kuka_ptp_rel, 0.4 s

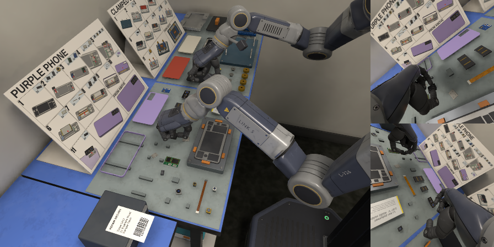R joints 57 44 -66 91 53 -71 -18, 532 -228 67, -1 0 -100, 84 55 0, 26, tips 16 18 106, 17 75 107, 6 44 75, -10 40 66, -21 39 60. L joints -32 28 10 84 -20 -76 23, 556 39 41, 1 0 -100, -100 -5 -1, 6, tips 18 -32 106, 18 -61 108, 6 -45 64, -10 -42 58, -22 -42 52. Torso joints 580. Base. Camera 346 537 636, 23 -67 -71, -95 -30 -3

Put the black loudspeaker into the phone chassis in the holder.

R: PTP_REL {A1 -0.04, A2 0.02, A3 0.01, A4 -0.07, A5 0.02, A6 0.02, A7 -0.01}
R: GRIP(26.0)
L: PTP_REL {A1 -1.27, A2 -8.19, A3 -0.19, A4 10.43, A5 1.49, A6 -2.45, A7 0.07}
L: GRIP(0.0)
